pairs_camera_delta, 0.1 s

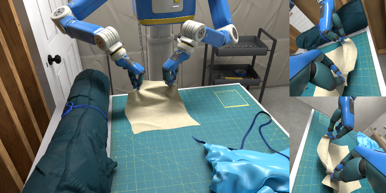R -34 -41 939, 4 80 60, 88 25 -39, 0, tips 15 42 125, 17 55 126, 6 45 63. L 109 -57 952, 5 80 60, 75 -43 51, 0, tips 16 -41 123, 17 -56 124, 6 -45 63. Camera 547, -5 -85 -53

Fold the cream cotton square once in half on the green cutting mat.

R: position x=+0 y=-1 z=-5 rotation rx=+0.2 ry=+0.0 rz=-0.1 thumb thumb_x=+1 thumb_y=+19 thumb_z=-7 index index_x=+3 index_y=-23 index_z=-9 middle middle_x=+0 middle_y=+0 middle_z=+0 | L: position x=+0 y=-2 z=-6 rotation rx=+0.4 ry=-0.2 rz=+0.1 thumb thumb_x=+1 thumb_y=-10 thumb_z=-4 index index_x=+2 index_y=+10 index_z=-4 middle middle_x=+0 middle_y=+0 middle_z=+0
